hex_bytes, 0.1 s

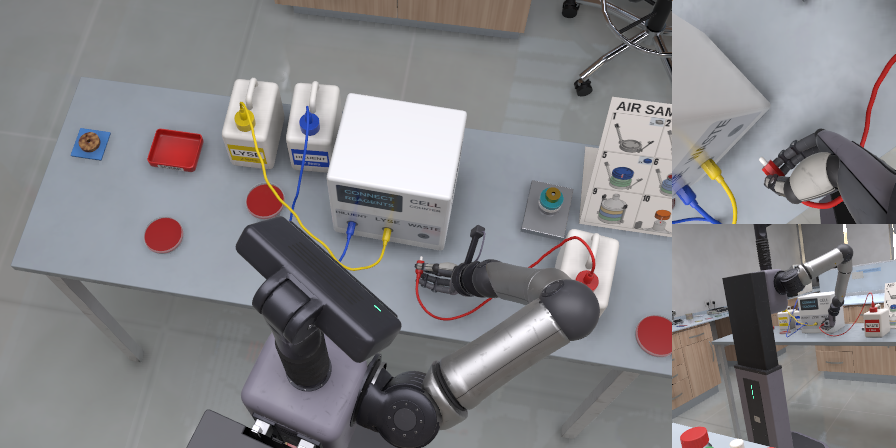R 84 1611 641, -88 31 36, 34 94 3, 10, tips 14 28 105, 17 51 106, 4 50 105, -11 45 102. Base. Camera 2538, -5 91 42, 100 6 0

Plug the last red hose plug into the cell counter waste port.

82080781E800800800FFF800800800800800800800800800800800800800800800
